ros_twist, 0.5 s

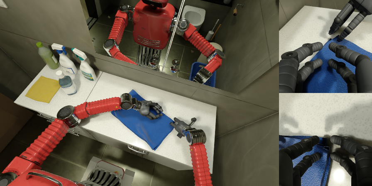R 608 -386 30, 46 27 -85, -24 -88 -41, 19, tips 18 -18 146, 18 17 146, -18 17 145, -18 -17 146. L 625 -260 77, 18 -87 -47, -98 -20 1, 10, tips 18 13 146, 18 -13 147, -18 -13 147, -18 13 147. Camera 257 -206 922, 48 11 -87, 32 -95 5

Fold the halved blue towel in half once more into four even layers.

right_twist: {linear: {x: 0.003, y: 0.006, z: 0.002}, angular: {x: -0.03, y: 0.01, z: 0.00}}
right_gripper: {position: 0.017}
right_thumb: {thumb_x: 0.000, thumb_y: 0.001, thumb_z: 0.005}
right_index: {index_x: 0.000, index_y: 0.004, index_z: 0.006}
right_middle: {middle_x: 0.000, middle_y: 0.005, middle_z: 0.006}
right_ring: {ring_x: 0.000, ring_y: -0.004, ring_z: 0.006}
left_twist: {linear: {x: 0.000, y: 0.000, z: 0.000}, angular: {x: 0.00, y: 0.00, z: 0.00}}
left_gripper: {position: 0.010}
left_thumb: {thumb_x: 0.000, thumb_y: 0.000, thumb_z: 0.000}
left_index: {index_x: 0.000, index_y: 0.000, index_z: 0.000}
left_middle: {middle_x: 0.000, middle_y: 0.000, middle_z: 0.000}
left_ring: {ring_x: 0.000, ring_y: 0.000, ring_z: 0.000}
